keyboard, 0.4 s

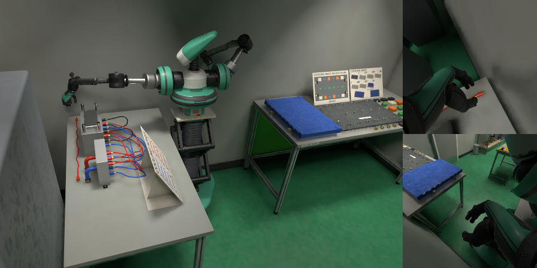R 212 953 2224, 32 87 38, 58 13 -80, 29, tips 15 25 124, 24 69 125, 6 68 125, -10 40 66, -21 39 59. L -841 1084 1894, 15 90 40, 91 -29 31, 28, tips 15 -26 124, 24 -68 125, 6 -68 125, -10 -40 66, -21 -39 59. Base. Camera 2093, 4 56 83, 100 -8 0

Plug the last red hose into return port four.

R> x1 L> d1 f72 w3
